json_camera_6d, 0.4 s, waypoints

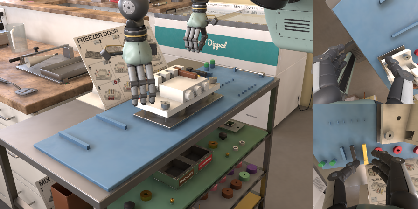R 171 -242 1455, -2 93 36, -68 25 -69, 29, tips 0 -24 145, 23 22 147, 0 22 147, -23 22 147. L -49 -38 962, 4 91 42, -24 -40 89, 98, tips 0 59 145, 23 -58 147, 0 -57 147, -23 -58 147. Base. Camera 566, -4 -91 -42
{"right": {"position": [0.171, -0.242, 1.455], "rotation": [0.737, 0.253, -0.627, -0.675, 0.254, -0.692], "gripper": 0.029, "thumb": [0.000, -0.024, 0.145], "index": [0.023, 0.022, 0.147], "middle": [0.000, 0.022, 0.147], "ring": [-0.023, 0.022, 0.147]}, "left": {"position": [-0.049, -0.038, 0.962], "rotation": [-0.971, 0.132, -0.199, -0.236, -0.401, 0.885], "gripper": 0.098, "thumb": [0.000, 0.059, 0.145], "index": [0.023, -0.058, 0.147], "middle": [0.000, -0.057, 0.147], "ring": [-0.023, -0.058, 0.147]}, "base": [0.000, 0.000, 0.000]}

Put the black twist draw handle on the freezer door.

{"right": {"position": [0.188, -0.218, 1.526], "rotation": [0.748, 0.252, -0.614, -0.663, 0.270, -0.698], "gripper": 0.029, "thumb": [0.000, -0.024, 0.145], "index": [0.023, 0.023, 0.146], "middle": [0.000, 0.023, 0.147], "ring": [-0.023, 0.022, 0.147]}, "left": {"position": [-0.049, -0.039, 0.963], "rotation": [-0.971, 0.133, -0.199, -0.236, -0.401, 0.885], "gripper": 0.099, "thumb": [0.000, 0.059, 0.145], "index": [0.023, -0.058, 0.147], "middle": [0.000, -0.058, 0.147], "ring": [-0.023, -0.058, 0.147]}, "base": [0.000, 0.000, 0.000]}
